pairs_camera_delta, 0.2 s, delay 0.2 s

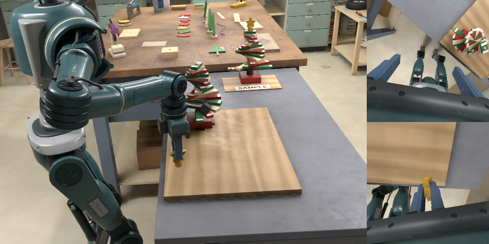R -16 87 1101, 6 88 47, 29 43 -86, 12. L -107 -438 1444, 7 88 47, 44 39 -81, 110. Base. Camera 708, -7 -88 -47

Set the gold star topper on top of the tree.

R: position x=+12 y=-76 z=+46 rotation rx=-1.2 ry=-15.4 rz=-7.8 grip=-5 | L: position x=+0 y=+0 z=+0
